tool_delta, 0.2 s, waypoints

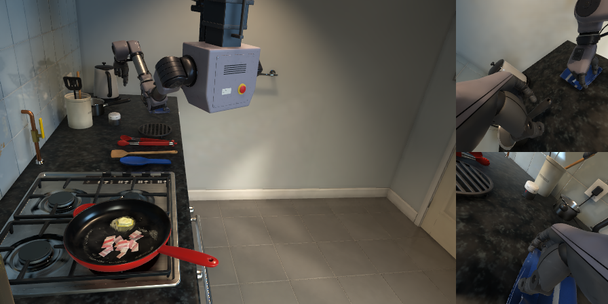R -365 676 1916, 7 100 -5, -87 4 -48, 35, tips 15 12 124, 24 81 126, 5 44 74, -11 40 66, -27 38 59. L -525 486 1773, 0 100 0, 26 0 -96, 25, tips 15 -19 124, 23 -74 126, 5 -43 74, -11 -40 66, -27 -38 59. Base. Camera 695, 4 43 90, 100 -10 0

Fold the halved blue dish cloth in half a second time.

R499500503499499500501t500500500i499500500m500500500r500500500l500500500 L500500500500500500501t501500500i500501500m500500500r500500500l500500500
